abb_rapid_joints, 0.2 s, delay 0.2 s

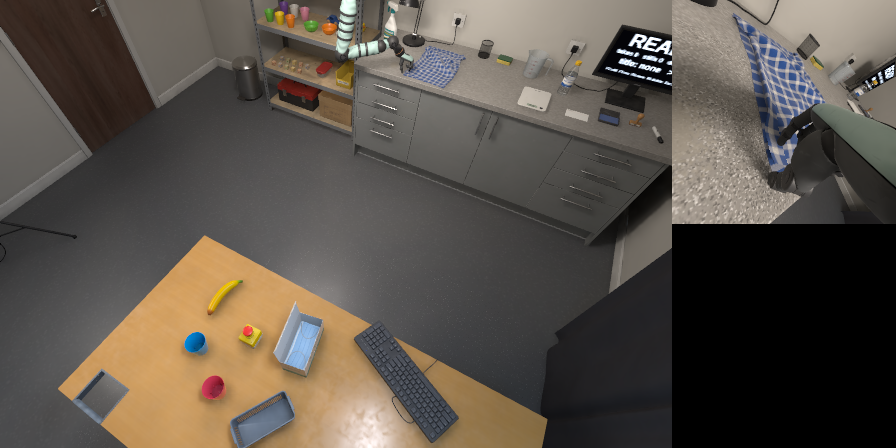R joints -34 -16 123 0 -68 -11, 303 219 81, 10 -7 -99, 72 69 3, 24, tips 15 20 125, 23 74 126, 5 44 74, -11 40 67, -27 38 60. Torso joints 401. Base. Camera 1042 -2018 1442, -30 51 -80, 87 50 0
MoveAbsJ [-34.4,-15.6,123.1,-0.5,-68.4,-10.9], vmax, fine, tool0;
g_MoveTo 24.0;
Set_thumb [14.8,19.6,124.6];
Set_index [22.9,73.6,125.7];
Set_middle [5.0,43.6,74.2];
Set_ring [-11.3,40.3,66.5];
Set_little [-27.0,37.5,59.7];
Set_torso [401.2];
Set_base [0.0,0.0,0.0];

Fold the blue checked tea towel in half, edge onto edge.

MoveAbsJ [-34.5,-15.7,122.5,-0.4,-67.8,-11.0], vmax, fine, tool0;
g_MoveTo 24.1;
Set_thumb [14.8,19.4,124.6];
Set_index [22.5,73.7,125.7];
Set_middle [5.0,43.6,74.3];
Set_ring [-11.3,40.3,66.8];
Set_little [-27.0,37.5,59.0];
Set_base [0.2,0.2,0.0];
